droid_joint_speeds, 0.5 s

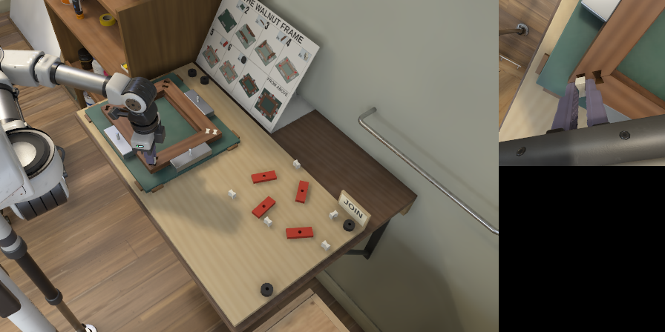R joints -91 97 87 141 83 87 -8, 525 104 83, -1 0 -100, 66 75 -1, 11. Torso joints 688. Base. Camera 260 -658 1028, 39 49 -78, 82 -58 5

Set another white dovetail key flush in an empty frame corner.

[-0.01, -0.06, 0.09, 0.01, 0.12, -0.03, 0.00, 1.00, 0.000, 0.000, 0.000, 0.000]
